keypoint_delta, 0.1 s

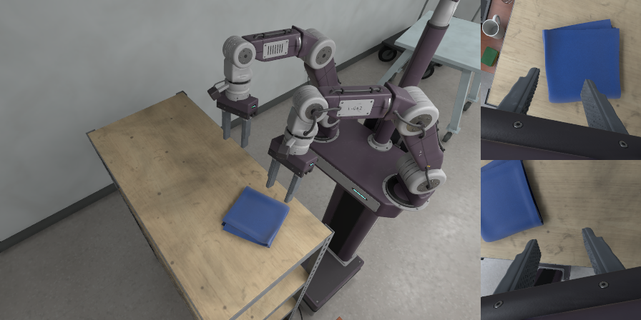R -22 647 635, -5 98 -20, -80 7 59, 56. L 99 671 463, -18 96 -21, -68 3 74, 56. Camera 2082, -1 76 65, 100 1 0

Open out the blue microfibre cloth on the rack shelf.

R462527495490498496499496478 L460533507491492479480493494
